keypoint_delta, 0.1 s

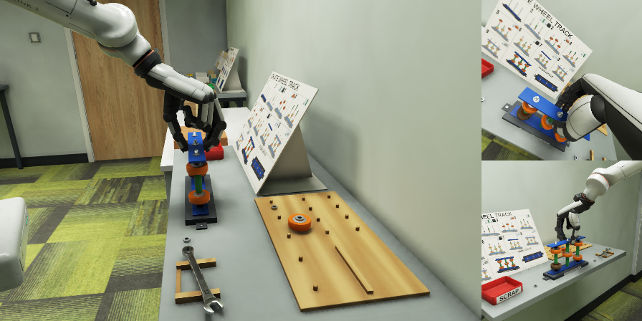R -112 242 776, 4 100 0, 99 -4 14, 31, tips 21 40 176, 33 91 178, 8 92 178, -14 57 86, -30 57 77. Base. Camera 1192, -1 35 94, 100 2 0

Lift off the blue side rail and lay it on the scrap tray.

R500495500514499502485500498t502520495i499489497m500491497r500501497l500501498 B500500500
